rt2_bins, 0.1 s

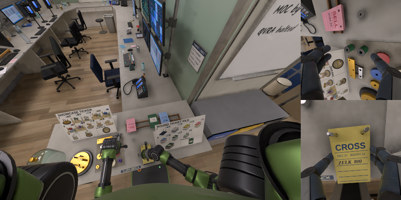R 244 12 36, 22 3 -98, 14 -99 0, 82, tips 0 -49 145, 12 50 147, -12 50 147. L 333 230 116, 57 2 -82, -82 5 -57, 98, tips 0 59 146, 12 -57 147, -12 -57 147. Base. Camera 104 -7 989, 58 -5 -81, -9 -100 0

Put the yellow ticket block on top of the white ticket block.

0 128 128 127 128 128 128 119 128 128 128 128 128 128 128 128 128 128 128 128 128 128 128 56 128 128 128 128 128 128 128 128 128 128 128 128
